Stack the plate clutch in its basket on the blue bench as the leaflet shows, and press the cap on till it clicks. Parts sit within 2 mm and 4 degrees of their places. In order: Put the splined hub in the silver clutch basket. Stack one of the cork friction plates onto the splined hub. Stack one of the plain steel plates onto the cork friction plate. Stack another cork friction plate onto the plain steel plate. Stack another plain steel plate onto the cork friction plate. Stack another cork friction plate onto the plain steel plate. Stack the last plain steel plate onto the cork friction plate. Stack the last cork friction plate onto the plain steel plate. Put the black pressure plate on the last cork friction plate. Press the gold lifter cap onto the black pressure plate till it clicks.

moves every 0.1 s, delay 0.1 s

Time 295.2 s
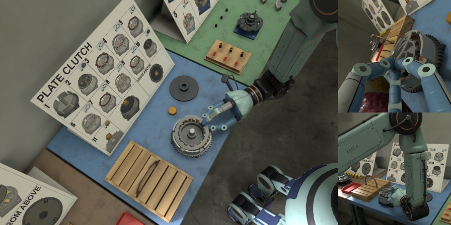C565 R518665317412516454513599509000t500492647i505505646m494505646e571568339

hold
hold
Rt500507496i492495495m508495495
Rt500501500i499500500m501500500
Rt500498500i502501500m498501500
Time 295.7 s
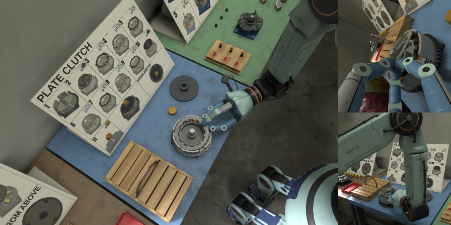C565 R518665317412516455514599509000t500492647i505505646m494505646e571568339

Rt500496500i504502500m497502500
Rt500495499m496501500
Rt500495499i504501500m497501500
Rt500498499m497500500
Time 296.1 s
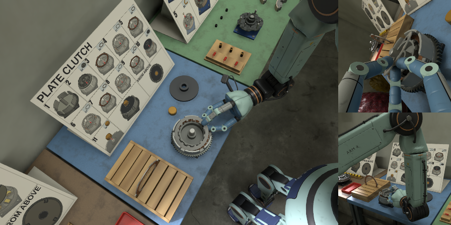C565 R518665317412516455514599509008t500487647i509507646m490507647e571568339

hold
Rt500501500
hold
Ri501499500
hold
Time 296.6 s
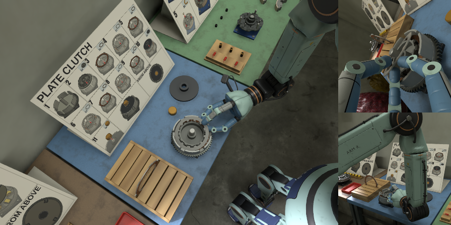C565 R518665317412516455514599509011t500486647i511507646m488507647e571568339

hold
R501500500
R502500501
R504500503
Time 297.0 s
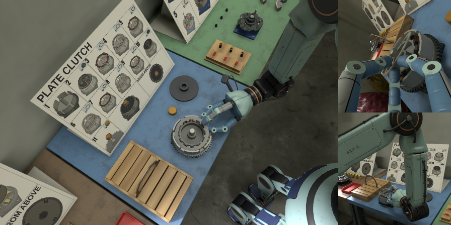C565 R519665317412516455514599509011t500486647i512507646m488507647e572568339

R505500503
R506500503
R507500504
R507501504
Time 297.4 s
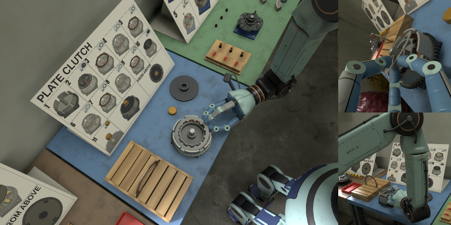C565 R521665318412516455514599509011t500486647i512507646m488507647e573568340

R506501504
R505500504
R505500503
R503500502
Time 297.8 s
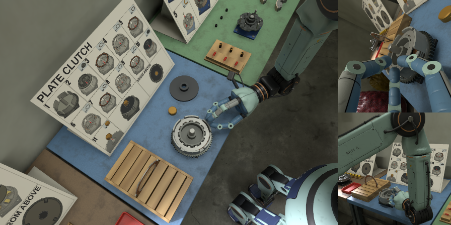C565 R524665320412516455514599509011t500486647i512507646m488507647e576569341

R502500501
hold
hold
hold
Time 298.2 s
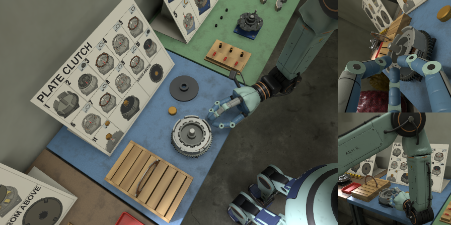C565 R524665320412516455514599509011t500486647i512507646m488507647e577569341

R499498500501500497500
R498497499503499495500
R497496498505498492500
R496496499506498489500
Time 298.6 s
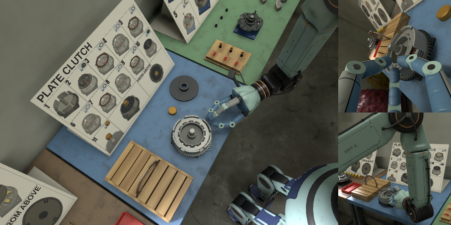C565 R524665320414522454519598512011t500486647i512507646m488507647e576566339

R495494499507497487500
R494493498508497486500
R494493497509497485500
R494494498509497485500
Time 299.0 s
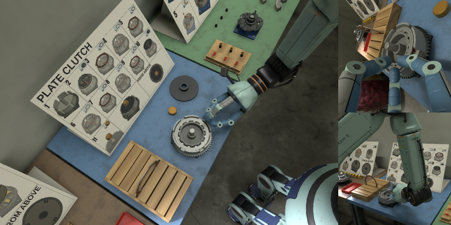C565 R522662319424547455540588525011t500486647i512506646m488507647e573549327

R493497498509497486500
R492499497509497486500
R492500496510497486500
R492501495510497486500
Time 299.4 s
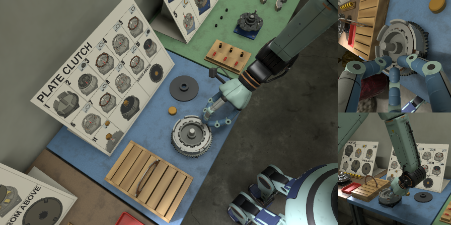C565 R519662318438567459556574537011t500486647i512506646m488507647e569539316

R491502495510497486500
R491502496510497486500
R493502496509497488500
R495503497507498491500
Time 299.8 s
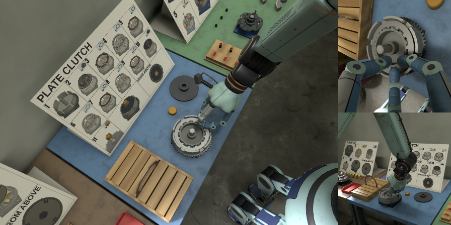C565 R516664317455583467567556549011t500486647i512506646m488507647e566533307

R496504498506499493500
R498504499504500495500
hold
hold
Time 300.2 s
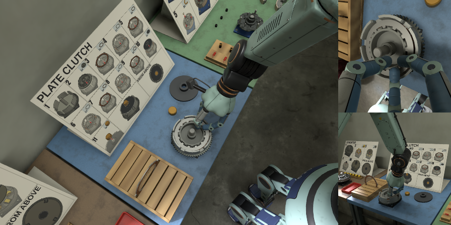C565 R515665316462588471571547552011t500486647i512506646m488507647e564533304

R500500500
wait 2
R500501500
hold
R500502500
R500502500
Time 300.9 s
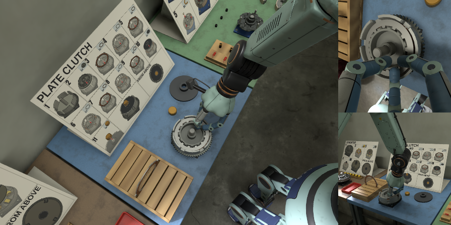C565 R515666316462588471571547552011t500486647i512506646m488507647e564533304

R500502500
R501502501
R501503501
R500503500
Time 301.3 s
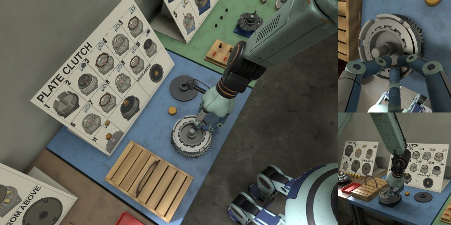C565 R515667316462588471571547552011t500486647i512506646m488507647e563533305

R501502500
Ri500501501
R501502501
R501501501
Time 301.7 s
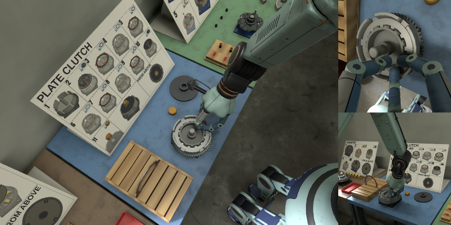C565 R515667316462588471571548552011t500486647i512507646m488507646e563534306

R501500501
R501500501
hold
hold
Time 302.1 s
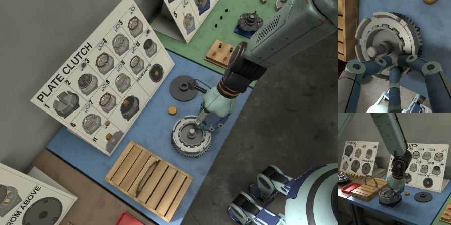C565 R516668317462588471571547552011t500486647i512507647m488507646e563534306

hold
R501493500501499500500
R501486500501497500500
R499479499502494500500
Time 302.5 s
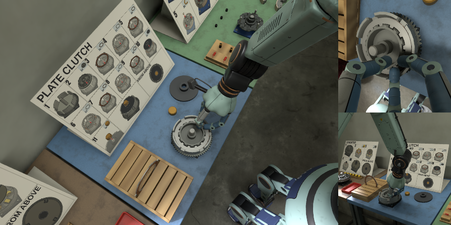C565 R516666317462588472570547553011t500486647i512507647m488507646e564533305

R497475498503492500500
R494475495503490500500
R491478492503487500500t500495500i504502500m496503500
R488484489504485500500
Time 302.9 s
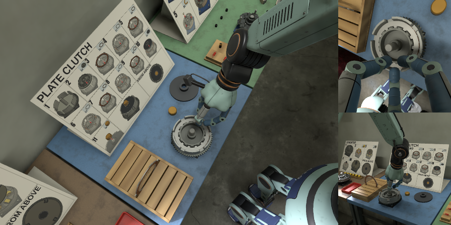C565 R514654315467590471560544567012t500486647i512507647m488507646e568527297

R486489487505483500500
R485492486505483500500t500499500m498501500
R485492485505483501500
R484492486505483501500
